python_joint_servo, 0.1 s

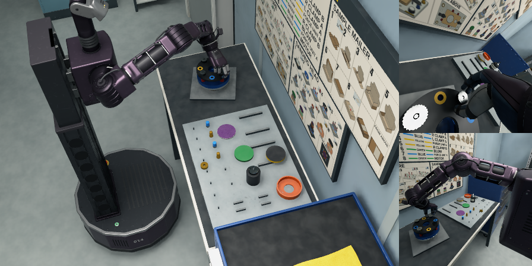R joints 108 -16 -140 65 -72 80 -40, 538 29 118, 0 0 -100, 32 -95 0, 34, tips 13 16 104, 20 62 105, 5 62 105, -8 34 52, -18 33 48. Torso joints 589. Base. Camera 129 -1400 1577, 12 61 -78, 96 -28 -7
arm.servo_j([1.878, -0.274, -2.437, 1.134, -1.250, 1.405, -0.702])
arm.gripper.move(0.034)
arm.move_thumb(0.013, 0.016, 0.104)
arm.move_index(0.020, 0.062, 0.105)
arm.move_middle(0.005, 0.062, 0.105)
arm.move_ring(-0.008, 0.034, 0.052)
arm.move_little(-0.018, 0.033, 0.048)
torso.move(0.589)
base.move(0.000, 0.000, 0.000)

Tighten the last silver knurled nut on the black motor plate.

arm.servo_j([1.882, -0.196, -2.360, 1.278, -1.441, 1.352, -0.751])
arm.move_thumb(0.013, 0.015, 0.104)
arm.move_ring(-0.008, 0.034, 0.053)
arm.move_little(-0.018, 0.033, 0.050)
torso.move(0.591)
